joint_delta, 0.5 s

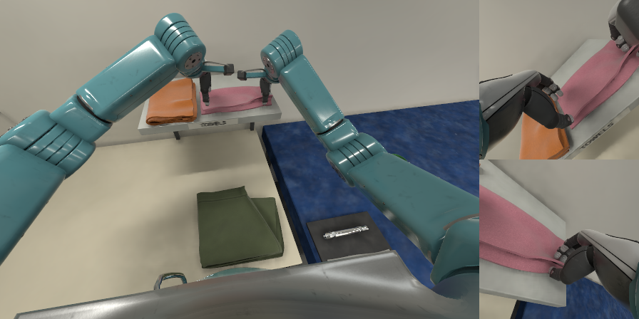R joints 59 13 -34 86 11 -96 42, 616 -169 348, 10 -2 -99, 97 -24 10, 22, tips 16 32 122, 21 68 125, 4 70 125. L joints 79 11 -64 81 34 -86 56, 601 23 387, 14 -1 -99, -99 5 -14, 46, tips 16 -16 124, 21 -77 125, 4 -77 125. Torso joints 432. Base. Head -8 52. Camera 107 -10 682, 61 -8 -79, -14 -99 0

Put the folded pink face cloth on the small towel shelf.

R493503499512496499504521t499484502i500506501m500504501 L500500500500500500500499t500500500i500500500m500500500 B500500500
